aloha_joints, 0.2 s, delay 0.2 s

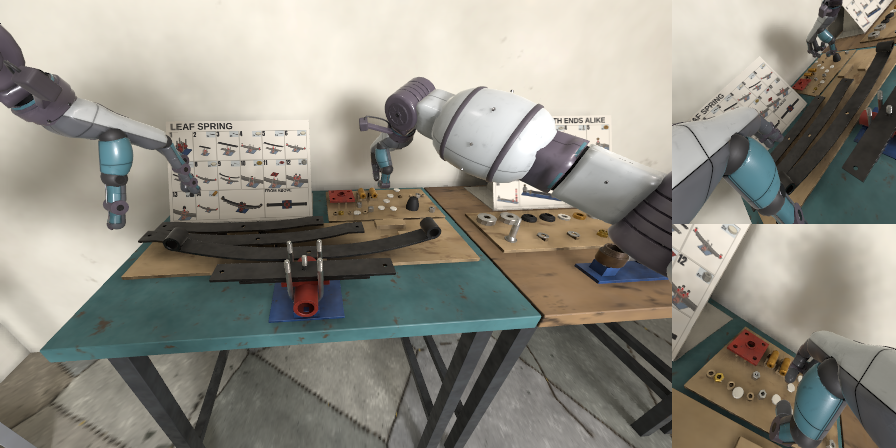R joints 125 36 -75 78 62 -76 41, 964 -182 112, -1 0 -100, 100 1 -1, 17, tips 24 31 133, 26 83 134, 9 54 91. L joints 113 63 -49 115 81 -86 24, 698 276 204, 0 0 -100, -91 41 0, 119, tips 21 14 152, 30 -130 154, 6 -130 154. Torso joints 278. Base. Head -4 31. Camera 268 -6 400, 85 -6 -52, -7 -100 0
[1.980, 1.096, -0.849, 2.016, 1.420, -1.502, 0.426, 1.00, 0.021, 0.014, 0.152, 0.030, -0.130, 0.154, 0.006, -0.130, 0.154, 2.179, 0.627, -1.311, 1.369, 1.085, -1.327, 0.723, 0.14, 0.024, 0.031, 0.133, 0.026, 0.083, 0.134, 0.009, 0.054, 0.091, 0.278, 0.000, 0.000, 0.000, -0.070, 0.542]

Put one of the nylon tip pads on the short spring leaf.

[1.980, 1.096, -0.849, 2.016, 1.421, -1.502, 0.426, 1.00, 0.021, 0.014, 0.152, 0.030, -0.130, 0.154, 0.006, -0.130, 0.154, 2.141, 0.605, -1.312, 1.267, 1.065, -1.248, 0.659, 0.15, 0.024, 0.031, 0.133, 0.025, 0.085, 0.135, 0.008, 0.054, 0.092, 0.278, 0.000, 0.000, 0.000, -0.069, 0.542]
